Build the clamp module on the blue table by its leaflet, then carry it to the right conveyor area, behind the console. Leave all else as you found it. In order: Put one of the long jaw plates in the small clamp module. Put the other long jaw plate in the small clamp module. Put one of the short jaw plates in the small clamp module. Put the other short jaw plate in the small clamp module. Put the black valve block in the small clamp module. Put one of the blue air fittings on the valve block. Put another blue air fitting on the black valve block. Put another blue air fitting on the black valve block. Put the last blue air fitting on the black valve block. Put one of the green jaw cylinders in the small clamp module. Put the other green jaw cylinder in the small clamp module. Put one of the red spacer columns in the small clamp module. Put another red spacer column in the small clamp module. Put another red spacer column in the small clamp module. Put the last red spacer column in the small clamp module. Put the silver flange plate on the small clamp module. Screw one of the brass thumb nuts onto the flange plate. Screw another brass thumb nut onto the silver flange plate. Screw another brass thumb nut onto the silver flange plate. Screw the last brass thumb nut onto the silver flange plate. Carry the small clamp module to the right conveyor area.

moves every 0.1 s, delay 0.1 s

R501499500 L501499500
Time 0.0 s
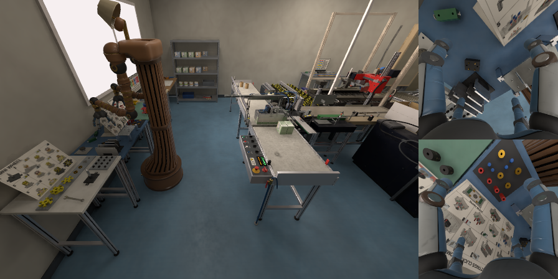C536 R208716733500600500507500400195t500390679i609500679m500609679r391500679e306680737 L200725637500600500493500600195t500610679i610500679m500390679r390500679e298681615

B495503498
B484509493
B471516488
B462522484
B459523483
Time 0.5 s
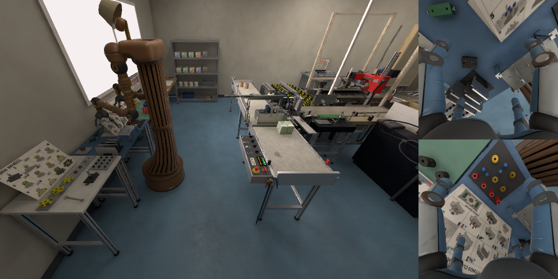C536 R221717731501600500503500400195t500390679i609500679m500609679r391500679e321680732 L210725636500600500496500600195t500610679i610500679m500390679r390500679e308681610

B464520485
B475514489
B490506495
L492503503
hold
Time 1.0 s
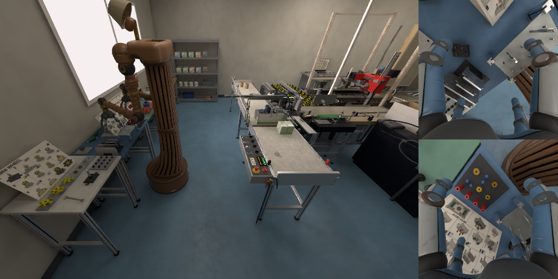C536 R236716728500600500500500400195t500390679i609500679m500609679r391500679e333680726 L221725633500600500500500600195t500610679i610500679m500390679r390500679e317681605

hold
hold
hold
hold
hold
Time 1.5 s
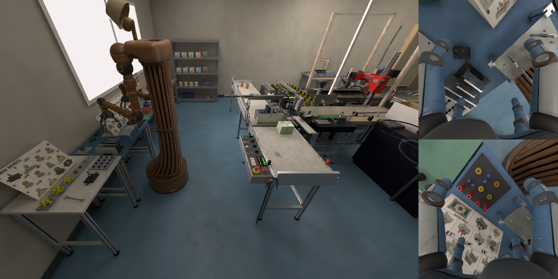C536 R236716729500600500500500400195t500390679i609500679m500609679r391500679e334680726 L221725634500600500500500600195t500610679i610500679m500390679r390500679e317681605

hold
hold
hold
Li506500498r494500498
Li516500493r484500493
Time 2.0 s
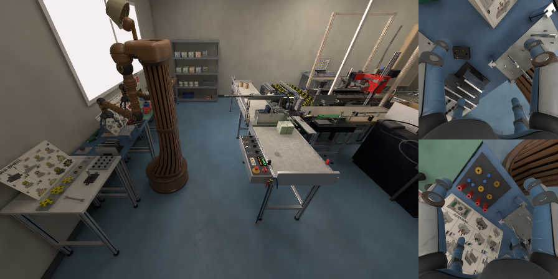C536 R234716729500600500500500400195t500390679i609500679m500609679r391500679e333680726 L220725634500600500500500600195t500610679i611500678m500390679r389500678e317681605

Li526500486r474500486
Li527500483r473500483
Li519500487r481500487
Li511500491r489500492
Li505500496r495500496
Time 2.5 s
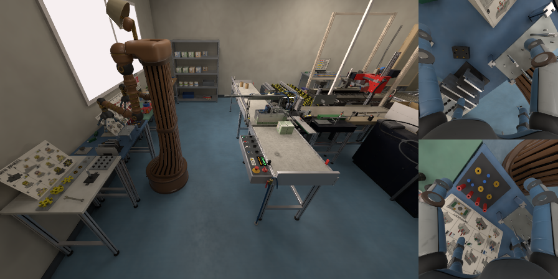C536 R235716729500600500500500400195t500390679i609500679m500609679r391500679e333680726 L220725634500600500500500600195t500610679i643500660m500390679r356500660e317681605

Lr498500498
hold
Ri506500498r494500498
Ri516500493r484500493
Ri524500488r476500488
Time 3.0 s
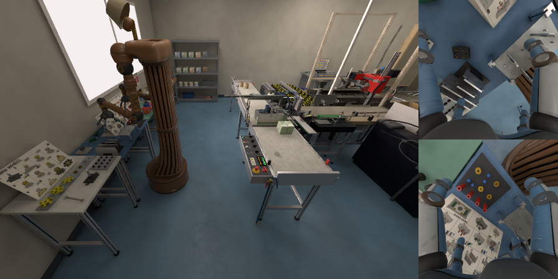C536 R235716729500600500500500400195t500390679i616500677m500609679r384500677e333680726 L220725634500600500500500600195t500610679i646500658m500390679r354500658e317681605

Ri528500482r472500482
Ri519500487r481500487
Ri513500490r487500490
hold
hold
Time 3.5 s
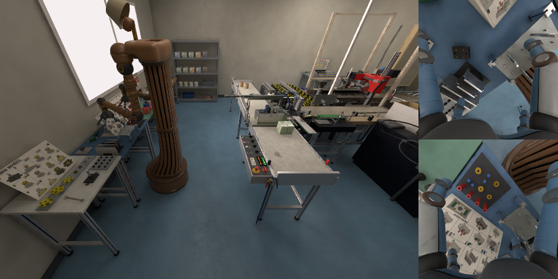C536 R235716729500600500500500400195t500391679i646500657m500609679r354500657e333680726 L220725634500600500500500600195t500610679i646500658m500390679r354500658e317681605

Rt500503500m500498500 Lt500497500m500503500
Rt500508500m500492500 Lt500491500m500509500
Rt500512500m500488500 Lt500488500m500512500
Rt500510500m500489500 Lt500490500m500511500
Rt500508500m500489500 Lt500493500m500511500
Rt500505500m500489500 Lt500495500m500511500
Rt500505500m500489500 Lt500495500m500511500
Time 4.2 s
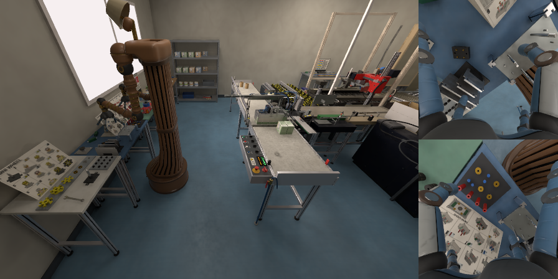C536 R235716729500600500500500400167t500406679i646500657m500593679r354500657e333680726 L220725634500600500500500600167t500594679i646500658m500408679r354500658e317681605

Rt500506500m500489500 Lt500494500m500511500
Rt500507500m500489500 Lt500493500m500511500
Rt500508500m500489500 Lt500492500m500511500
Rt500508500m500489500 Lt500492500m500512500
Rt500508500m500489500 Lt500492500m500512500
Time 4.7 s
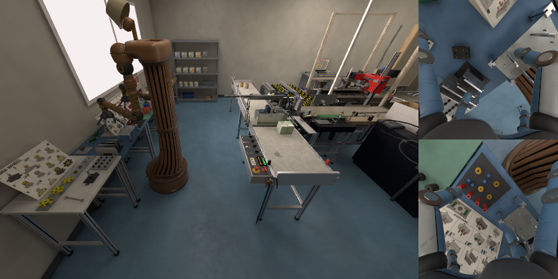C536 R235716729500600500500500400140t500416679i646500657m500576679r354500657e333680726 L220725634500600500500500600140t500584679i646500658m500425679r354500658e317681605

Rt500508500m500488500 Lt500492500m500512500
Rt500508500m500488500 Lt500492500m500512500
Rt500508500m500488500 Lt500492500m500512500
Rt500509500m500487500 Lt500491500m500512500
Rt500511500m500487500 Lt500489500m500513500
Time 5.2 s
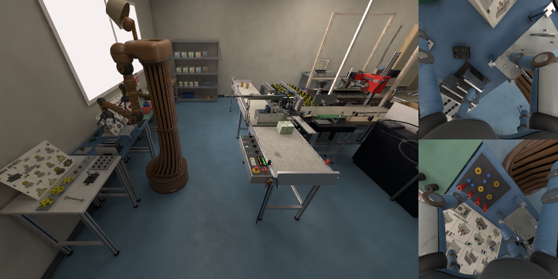C536 R235716729500600500500500400109t500429679i646500657m500558679r354500657e333680726 L220725634500600500500500600109t500571679i646500658m500443679r354500658e317681605

Rt500512500m500487500 Lt500488500m500513500
Rt500512500m500488500 Lt500488500m500513500
Rt500513500m500494500 Lt500487500m500513500
Rt500513499m500495499 Lt500487500m500513500
Rt500513500 Lt500487500m500513500
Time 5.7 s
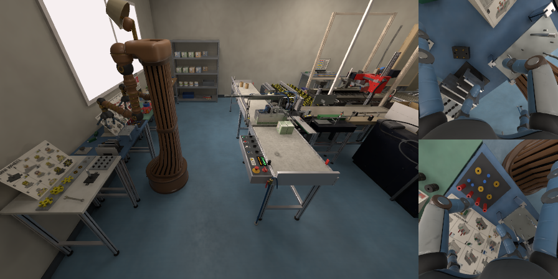C536 R235716729500600500500500400074t500449679i646500657m500542679r354500657e333680726 L220725634500600500500500600070t500551679i646500658m500462679r354500658e317681605

Rt500503499m500493498 Lt500487499m500513499
Rt500509496i497500503m500482493r503500503 Lt500487499m500513499
Rt500504500i499500500m500501501r501500500 Lt500487500m500506500
Rt500509498i498500501m500493497r502500501 Lt500489500m500505500
Rt500496502i502500498m500510503r498500498 Lt500488500
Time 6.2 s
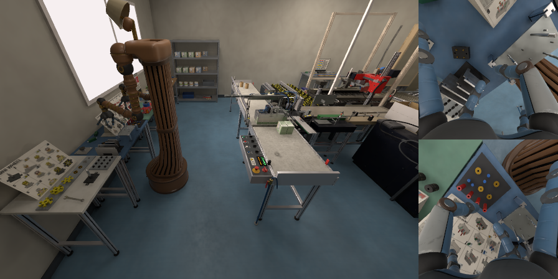C536 R235716729500600500500500400052t500461677i644500659m500533677r356500659e333680726 L220725634500600500500500600033t500531679i646500658m500478679r354500658e317681605

Rt500498501 Lt500498499m500506498
Rm500508503 Lt500491494i496500503m500518490r505500504
Lt500496500i500500499m500499500r499500500
Lt500494498i499500501m500506497r501500501
Lt500488494i495500504m500515490r505500504
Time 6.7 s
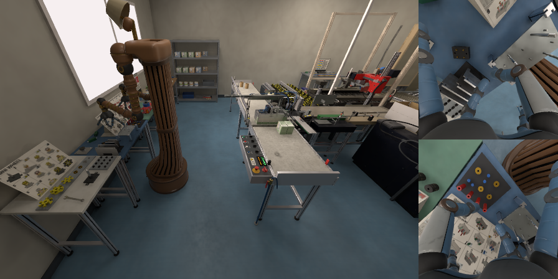C536 R235716729500600500500500400060t500460678i646500657m500540679r354500657e333680726 L220725634500600500500500600012t500519677i644500659m500487675r356500659e317681605

Lt500502502i502500499m500494503r499500499
Lt500503502i501500499m500496502r499500499
Lt500496498i497500503m500504497r503500502
Lt500502501i501500499m500496502r498500498
Lt500497499i501500499m500503499r502500502
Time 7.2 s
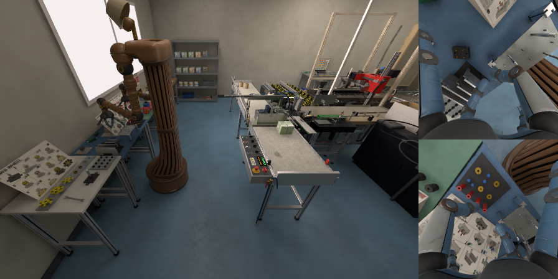C536 R235716729500600500500500400060t500460678i646500657m500540679r354500657e333680726 L220725634500600500500500600002t500514674i641500662m500493672r358500661e317681605

Lt500494497i498500501m500508495r505500504
Lt500503503i504500496m500491505r497500498
R502499499 L502499499i505500496m500488506
R503499499 L503499499i510500491
Li505500496
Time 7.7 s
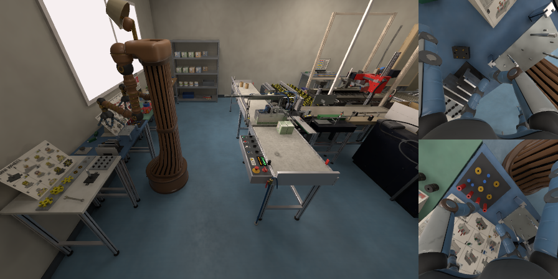C536 R235716729500600500500500400060t500460678i646500657m500540679r354500657e333680726 L221725634500600500500500600014t500518678i642500661m500484678r354500658e317681605

Li502500498
hold
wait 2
R501499499
R500499498
R499499496499499501500
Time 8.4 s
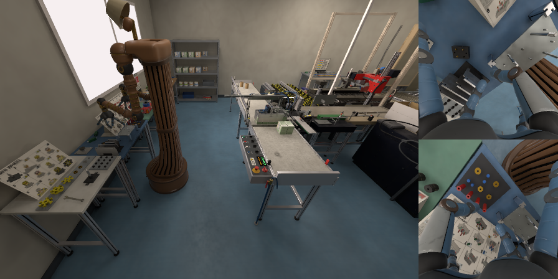C536 R235716728500600500500500400060t500460678i646500657m500540679r354500657e333680726 L221725634500600500500500600018t500519679i645500658m500481678r354500657e317681605

R498499495498499501500
R497498494
R496498493498499500500
R496498492497499501500
R495497491497499501500
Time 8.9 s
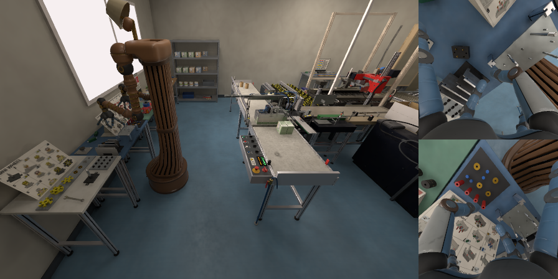C536 R233716725499600497502497400060t500460678i646500657m500540679r354500657e331680726 L221725634500600500500500600018t500519679i645500658m500481678r354500657e317681605

R494497490497498501500e492501495
R493496489497498501500e492501494
R492495488497498502500e491500496
R491495487496498502500e490500496
R491495488496498501500e489501497
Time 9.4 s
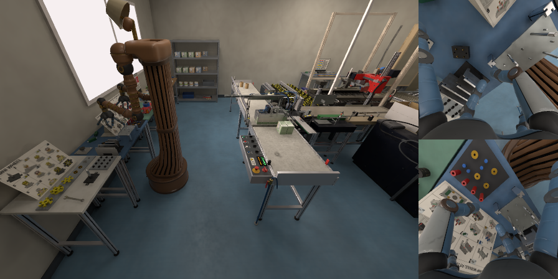C536 R228714719497600491505491401060t500460678i646500657m500540679r354500657e327681723 L221725634500600500500500600018t500519679i645500658m500481678r354500657e317681605

R490495488496498501500e488501497
R488494487495497502500e488500497
R488493487495497502500e488500498
R488492488496497502500e487500499
R488491488496497503500e486500500
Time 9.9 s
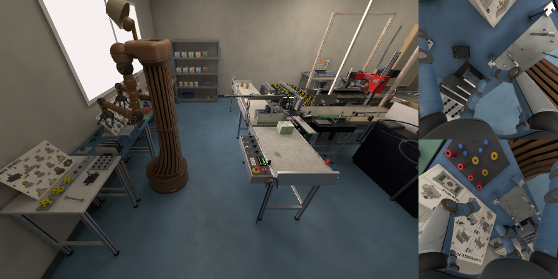C536 R221711712495598482511483402060t500460678i646500657m500540679r354500657e320681722 L221725634500600500500500600018t500519679i645500658m500481678r354500657e318681605

R488491488496497503500e486500501
R487491490496497502500e485500501
R487490491496496502500
R487490492496496502500
R487490491496496502500
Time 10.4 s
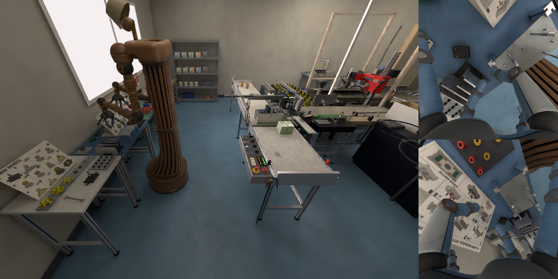C536 R213706706493597475518477404060t500460678i646500657m500540679r354500657e313680723 L221725634500600500500500600018t500519679i645500658m500481678r354500657e318681605

R488491493496496503500
R489491495497496503500
R490491496497496502500e485498509
R490491497497495501500e485498513
R489491500497495501500e484497515
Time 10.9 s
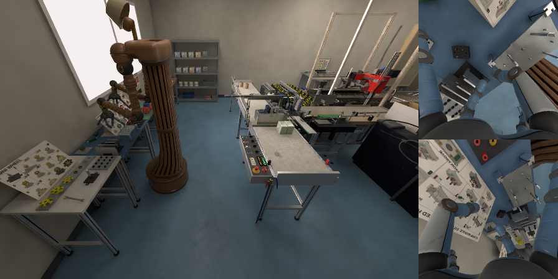C536 R207701702492595469526472407060t500460678i646500657m500540679r354500657e306680726 L221725634500600500500500600018t500519679i645500658m500481678r354500657e318681605

R490492501498495501500e484497517
R493494502498495501500e488497516
R495496503498495501500e490497515
R497497505499496500500e491497516
R499498506499496500500e491497518
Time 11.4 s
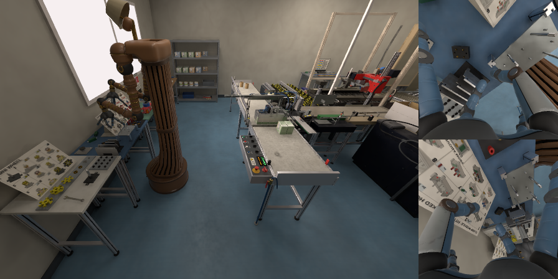C536 R202698703494594465535470411060t500460678i646500657m500540679r354500657e300678735 L221725634500600500500500600018t500519679i645500658m500481678r354500657e318681605

R499499507499496500500e492496519
R500500509500496499500e493495520
R502500511500496499500e494495522
R503500513500496499500e495495524
R502499515501496500500e495493527
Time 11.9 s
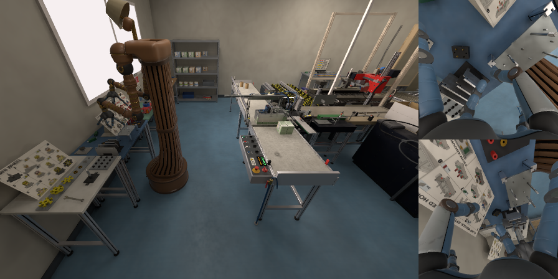C536 R202698709498594465542469415060t500460678i646500657m500540679r354500657e297676746 L221725634500600500500500600018t500519679i645500658m500481678r354500657e318681605

R502497517502496500500e496492529
R502495520503496501500e496490532
R501494523504496503500e498489536
R502492525505497503500e500487538
R504491526506497503500e501485538
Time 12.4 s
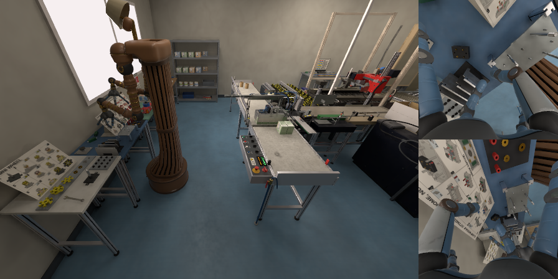C536 R202697720497595470549475416060t500460678i646500657m500540679r354500657e297671763 L221725634500600500500500600018t500519679i645500658m500481678r354500657e318681605

R505491525506496504500e502484537
R506491523506496504500e504484536
R508492521506497503500e505483534
R510494520505497502500e506482532
R512495520505497501500e508483530
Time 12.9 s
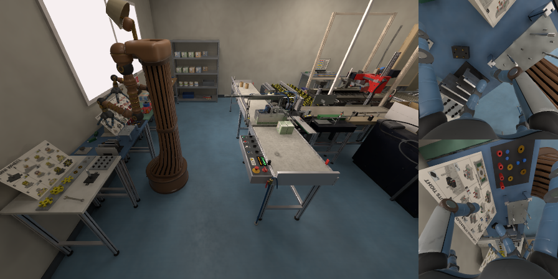C536 R205693734492598482555489417060t500460678i646500657m500540679r354500657e301662783 L221725634500600500500500600018t500519679i645500658m500481678r354500657e318681605

R514496519505497501500e509483529
R516498518505497500500e510483527
R517498516504497500500e510482525
R517499515503497499500e511483523
R518500515503497499500e511483521
